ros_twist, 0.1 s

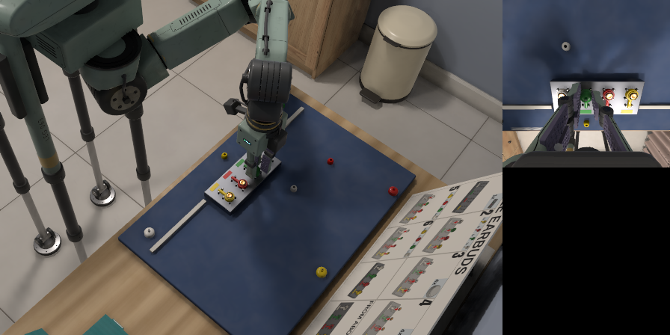R 587 34 57, 0 0 -100, -2 -100 0, 18. Base. Camera 932 -541 1006, -30 49 -82, 78 62 8

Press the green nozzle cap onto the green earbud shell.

twist: {linear: {x: 0.000, y: 0.000, z: 0.000}, angular: {x: 0.00, y: 0.00, z: 0.00}}
gripper: {position: 0.010}
cmd_vel: {linear: {x: 0.000, y: 0.000}, angular: {z: 0.00}}
